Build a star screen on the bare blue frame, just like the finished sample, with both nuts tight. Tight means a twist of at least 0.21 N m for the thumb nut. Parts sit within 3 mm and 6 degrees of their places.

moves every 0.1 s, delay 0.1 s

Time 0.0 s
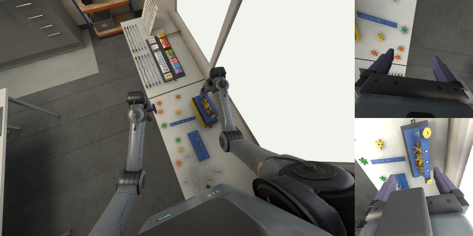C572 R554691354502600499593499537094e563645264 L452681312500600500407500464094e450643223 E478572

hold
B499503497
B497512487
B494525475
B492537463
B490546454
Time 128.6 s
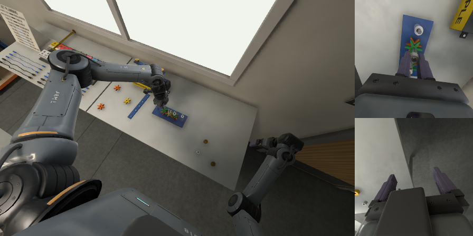C569 R630688275500600498589499454094e568642210 L479681346500600500546499589021e419574325 E528569

L502502499
L501504499
L500505500
L500504500
L500503500
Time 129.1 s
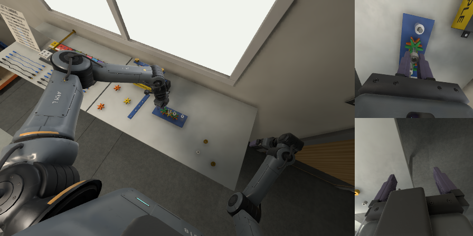C569 R630688275500600498589499454094e567642210 L479683346500600500546499589021e420575325 E528569

L500503499
hold
L501501499
L501501499
hold
L500502499
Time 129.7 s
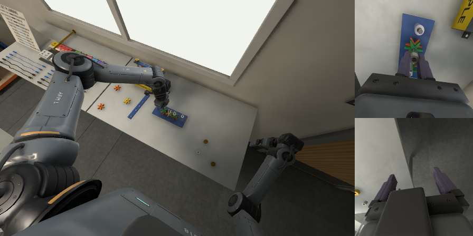C569 R630688275500600498589499454094e568642210 L479684346500600501546499589021e420575325 E528569

L500507499499500500500
L500513499
L500518499
L500519499
L501516499
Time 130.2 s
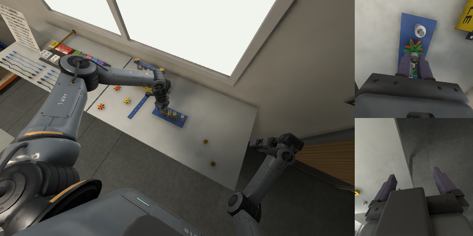C569 R630688275500600498589499454094e567642210 L479690346500600500546500589021e422578324 E528569

L501510499500500500515
L501505499500500500513
hold
hold
hold
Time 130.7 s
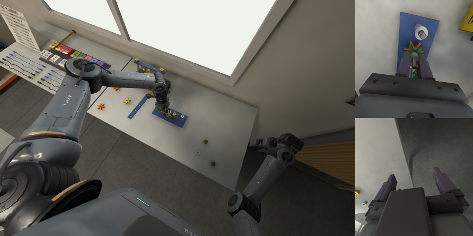C569 R630688275500600498589499454094e568642210 L479694345500600500546500589027e423581324 E528569

hold
hold
hold
hold
L499493501500500500540
L498484501500500500540
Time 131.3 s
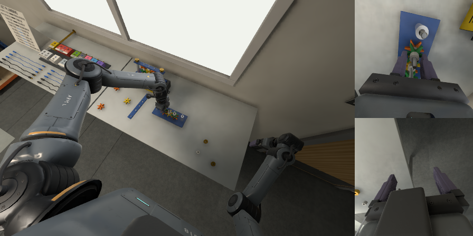C569 R630688275500600498589499454094e567642210 L479694345500600500546500589034e423581324 E528569

L493473502500499500540e488482501
L486465504500498500540
L473466508500497500540
L463472512500496500532
L456483513500495500500
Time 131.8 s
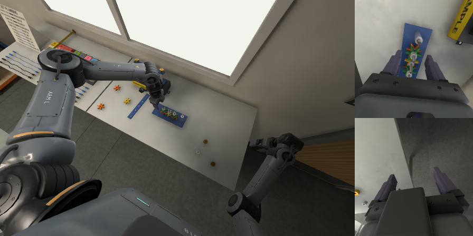C569 R630688275500600498589499454094e567642210 L470678348500600500543500590065e414572324 E528569

L453493514500495500500
L451501516500495500500e472495489
L450506517500495500500
L450510517500495500500
L451513515500495501500
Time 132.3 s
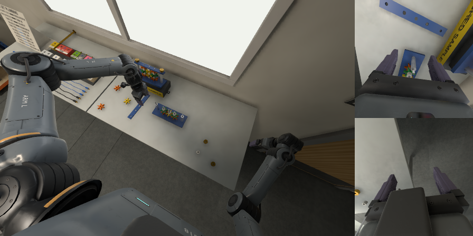C569 R630688275500600498589499454094e567642210 L444677357501600500534499594075e396569317 E528569

L452514515500495501500
L454516517500495500500
L455519517500495500500
L456522516500495500500
L458526514500495500500
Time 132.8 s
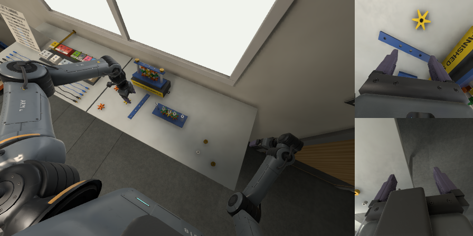C569 R630688275500600498589499454094e567642210 L418686366500600500525500597075e389573313 E528569

L461530513501495500500e508514503
L471532510501496500500
L482531507501497500500
L492523503
L498513501500499501500
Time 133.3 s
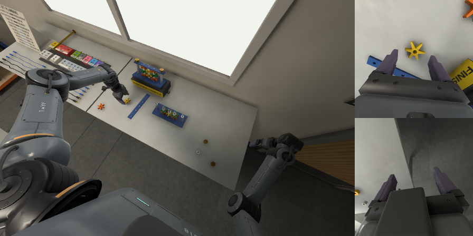C569 R630688275500600498589499454094e567642210 L402702372500600500517500598075e395582315 E528569

L500505500
L500502500
hold
hold
L500505501500501500500
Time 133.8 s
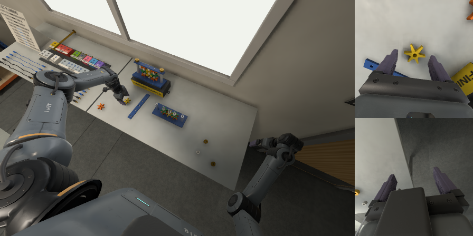C569 R630688275500600498589499454094e568642210 L402705372500600500517500599075e397585315 E528569

L500511502501503499487
L500513501
L500511501
L501506501
hold
